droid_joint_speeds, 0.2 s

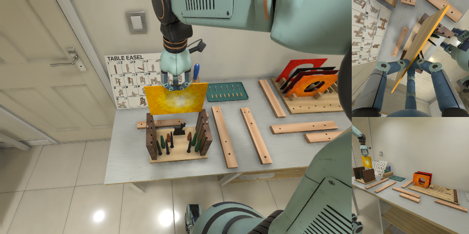R joints -31 10 95 -5 68 -153, 408 230 368, 5 -1 -100, -99 -11 -5, 0, tips 0 -10 144, 6 5 142, -5 5 143. Torso joints 302. Base. Camera 40 213 742, 54 3 -84, 5 -100 0

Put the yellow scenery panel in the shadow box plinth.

[0.00, 0.00, 0.04, 0.00, -0.04, 0.00, 1.00, 0.000, 0.000, 0.000, 0.000, 0.000, 0.000, 0.000, 0.000, 0.000, 0.000, 0.000, 0.000, 0.00]
